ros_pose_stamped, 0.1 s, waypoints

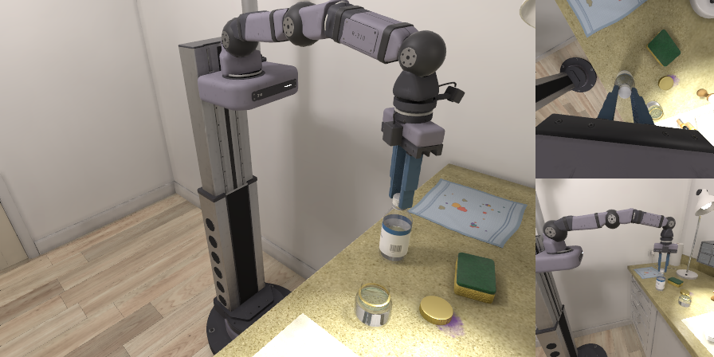R 646 -106 154, 0 0 -100, 84 -55 0, 29. Camera 914 -699 553, -65 58 -49, 69 72 -5
pose: {position: {x: 0.6455, y: -0.1064, z: 0.1536}, orientation: {x: -0.879, y: -0.476, z: -0.002, w: 0.000}}
gripper: {position: 0.0285}

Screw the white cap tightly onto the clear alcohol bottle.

pose: {position: {x: 0.6475, y: -0.1068, z: 0.1354}, orientation: {x: -0.989, y: -0.149, z: 0.003, w: 0.005}}
gripper: {position: 0.0185}
